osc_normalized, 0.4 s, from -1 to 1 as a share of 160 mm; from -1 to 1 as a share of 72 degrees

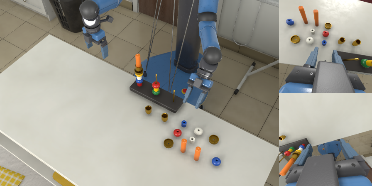R 638 2 206, 0 0 -100, 0 -100 0, 94. L 530 462 87, 70 9 -70, 13 -99 -1, 48. Camera 1276 889 1217, -44 -44 -78, -67 74 -4

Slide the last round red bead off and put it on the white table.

[0.000, 0.000, 0.000, 0.000, 0.000, 0.000, -1.00, -0.253, -0.304, 0.174, 0.000, 0.000, 0.000, -0.03]
